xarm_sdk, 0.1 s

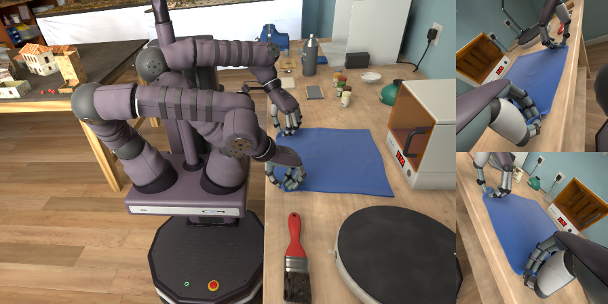R 252 341 894, -2 2 -100, -50 86 2, 3, tips 17 37 136, 20 54 139, 4 57 138, -12 56 136, -28 59 121. L -12 351 894, 2 1 -100, -71 -71 -2, 5, tips 16 -36 137, 20 -55 139, 4 -58 139, -12 -56 136, -28 -59 121. Camera 864 321 1458, -79 -15 -59, -12 99 -10
right.set_servo_cartesian([252.3, 340.6, 894.1, 178.7, -0.2, -149.8])
right.set_gripper_position(23)
right.move_thumb(16.6, 37.5, 136.5)
right.move_index(20.3, 54.5, 138.6)
right.move_middle(3.9, 56.8, 138.5)
right.move_ring(-12.3, 56.1, 136.0)
right.move_little(-27.7, 58.5, 121.1)
left.set_servo_cartesian([-11.7, 350.7, 894.3, -178.7, -0.1, -44.9])
left.set_gripper_position(39)
left.move_thumb(16.2, -35.9, 137.0)
left.move_index(20.5, -54.7, 138.8)
left.move_middle(4.3, -57.7, 138.8)
left.move_ring(-12.2, -55.7, 135.9)
left.move_little(-27.7, -58.6, 121.0)

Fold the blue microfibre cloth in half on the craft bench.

right.set_servo_cartesian([251.8, 342.6, 890.6, 178.8, -0.3, -149.8])
right.set_gripper_position(18)
right.move_thumb(15.8, 36.5, 137.0)
right.move_index(20.3, 52.5, 138.6)
right.move_middle(3.9, 55.6, 139.2)
right.move_ring(-12.3, 52.1, 136.0)
right.move_little(-27.7, 55.7, 121.1)
left.set_servo_cartesian([-10.0, 352.6, 891.9, -178.8, -0.2, -44.9])
left.set_gripper_position(24)
left.move_thumb(16.2, -36.9, 137.0)
left.move_index(20.5, -51.7, 138.8)
left.move_middle(4.3, -55.7, 139.8)
left.move_ring(-12.2, -52.7, 135.9)
left.move_little(-27.7, -55.6, 121.0)
